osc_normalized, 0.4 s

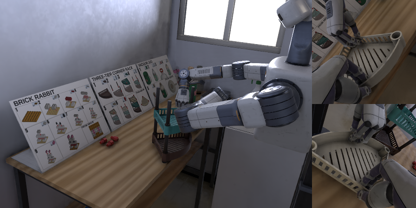R 569 -335 53, 0 0 -100, -36 93 0, 0, tips 15 40 124, 23 53 125, 6 52 125, -10 42 56, -22 41 51. L 436 -245 53, 0 0 -100, -91 40 0, 0, tips 14 -40 124, 23 -54 126, 5 -54 125, -10 -42 57, -22 -42 51. Camera 32 1022 659, 44 -82 -36, -87 -49 6

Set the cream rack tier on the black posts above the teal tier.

[0.002, 0.001, 0.011, 0.000, 0.000, 0.000, 1.00, 0.000, 0.000, 0.000, 0.000, 0.000, 0.000, 0.000, 0.000, 0.000, -0.006, 0.011, -0.003, 0.000, 0.000, 0.000, 0.001, 0.001, 0.009, 0.000, 0.000, 0.000, 1.00, 0.000, 0.000, 0.000, 0.000, 0.000, 0.000, 0.000, 0.000, 0.000, 0.000, 0.000, 0.000, 0.000, 0.000, 0.000]
